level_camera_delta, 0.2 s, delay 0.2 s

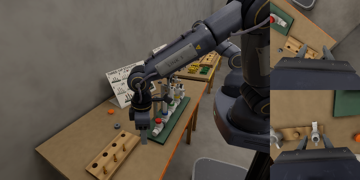R 265 559 1181, 0 100 0, -55 0 -83, 52. L -1 387 398, 0 100 0, -4 0 -100, 55. Base. Camera 628, -4 45 89, 100 9 0

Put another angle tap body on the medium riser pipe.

R501505500500500500464 L500500500 B500500500
